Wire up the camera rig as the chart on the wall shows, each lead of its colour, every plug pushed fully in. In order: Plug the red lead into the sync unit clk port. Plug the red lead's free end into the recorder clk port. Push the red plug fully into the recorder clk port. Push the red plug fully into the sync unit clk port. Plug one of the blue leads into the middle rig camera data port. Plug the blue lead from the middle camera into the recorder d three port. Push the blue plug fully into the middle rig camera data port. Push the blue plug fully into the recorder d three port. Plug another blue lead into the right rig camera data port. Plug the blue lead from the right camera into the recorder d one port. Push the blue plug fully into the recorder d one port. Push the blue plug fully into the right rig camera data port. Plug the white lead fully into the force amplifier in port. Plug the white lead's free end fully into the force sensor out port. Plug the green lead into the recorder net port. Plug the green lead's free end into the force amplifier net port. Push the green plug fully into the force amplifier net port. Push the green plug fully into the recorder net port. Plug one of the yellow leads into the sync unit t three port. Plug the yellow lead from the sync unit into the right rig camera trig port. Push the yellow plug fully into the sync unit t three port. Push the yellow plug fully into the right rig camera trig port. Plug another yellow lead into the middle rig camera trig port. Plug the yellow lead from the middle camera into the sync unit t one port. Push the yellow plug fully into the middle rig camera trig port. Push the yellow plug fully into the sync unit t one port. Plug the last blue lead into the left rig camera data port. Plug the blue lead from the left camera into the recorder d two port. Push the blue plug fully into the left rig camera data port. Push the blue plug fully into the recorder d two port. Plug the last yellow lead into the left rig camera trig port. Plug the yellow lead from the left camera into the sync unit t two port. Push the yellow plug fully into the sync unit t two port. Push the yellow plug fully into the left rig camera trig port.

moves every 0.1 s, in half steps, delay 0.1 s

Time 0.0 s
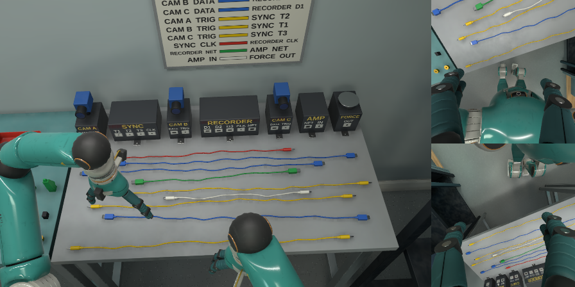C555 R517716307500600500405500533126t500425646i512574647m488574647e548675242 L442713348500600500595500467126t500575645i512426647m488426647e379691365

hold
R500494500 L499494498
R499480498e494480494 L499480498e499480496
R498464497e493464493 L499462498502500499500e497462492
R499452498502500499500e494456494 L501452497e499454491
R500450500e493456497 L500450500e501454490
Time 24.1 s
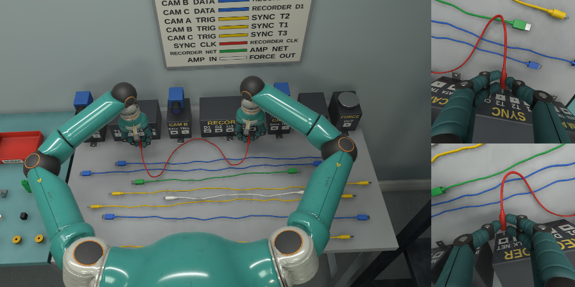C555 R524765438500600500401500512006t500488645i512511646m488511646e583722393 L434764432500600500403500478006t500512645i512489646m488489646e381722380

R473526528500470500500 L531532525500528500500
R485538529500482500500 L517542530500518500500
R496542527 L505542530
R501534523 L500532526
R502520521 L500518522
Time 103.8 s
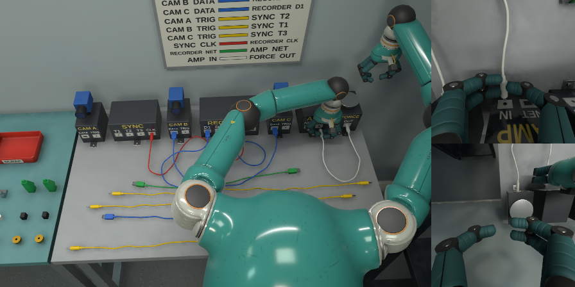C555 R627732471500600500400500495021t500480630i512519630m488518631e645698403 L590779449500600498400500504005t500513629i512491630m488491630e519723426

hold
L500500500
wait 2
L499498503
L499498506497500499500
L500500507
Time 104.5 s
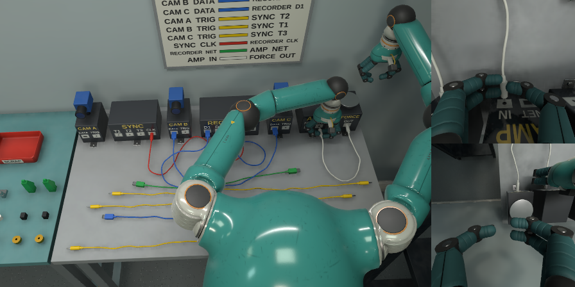C555 R627732471500600500400500495021t500480630i512519630m488518631e645698403 L589779449500600498400500504005t500513629i512491630m488491630e519723426

L501502509
L500502507
L501500504
R498500501 L501500504
L500498507
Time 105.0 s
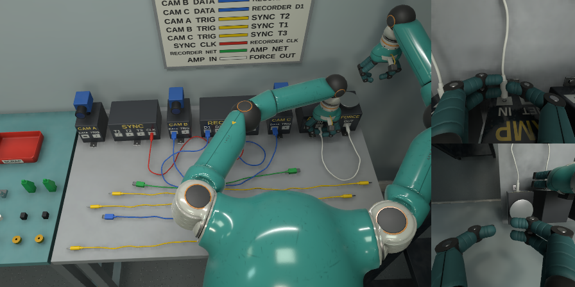C555 R627732471500600500400500495021t500480630i512519630m488518631e645698403 L590779451500600497400500504005t500513629i512491630m488491630e520723425

L500498507
L500498507
hold
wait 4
L501498504t500491495i500507496m500508496
L501498504500502500500t500490494i500508496m500509496
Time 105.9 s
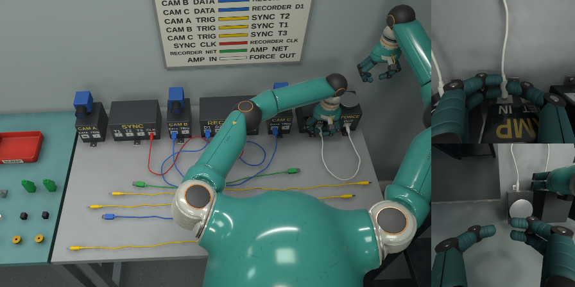C555 R627732471500600500400500495021t500480630i512519630m488518631e645698403 L590779452500600497400500504005t500513629i512491630m488491630e521723425

L500496507t500489493i500509495
L498496511
L497498514m500509495
L498498516
L498496518
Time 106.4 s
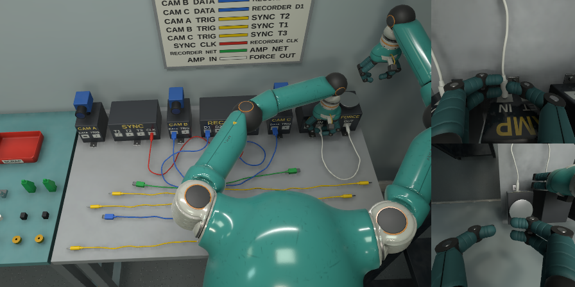C555 R627732471500600500400500495021t500480630i512519630m488518631e645698403 L590778452500600496400500505004t500513629i512491630m488492631e521723425

L497496521503500501500
L499498520
L499498520
hold
hold
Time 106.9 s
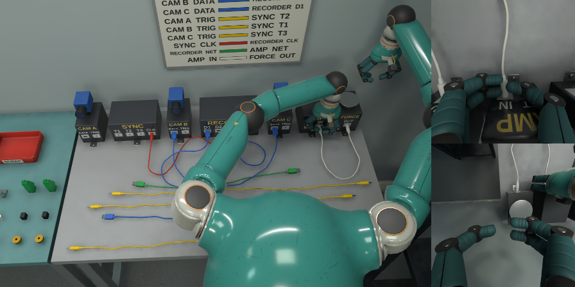C555 R627731471500600500400500495021t500480630i512519630m488518631e645698403 L590778453499600496400499506004t500513630i512492630m488492631e522723424

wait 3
L498498511
L498500504t500491495i500507497m500507496
L499500498t500497499i500502499m500502499
L499498496t500501500i500499500m500499500
L499494496t500502500i500498500m500498500
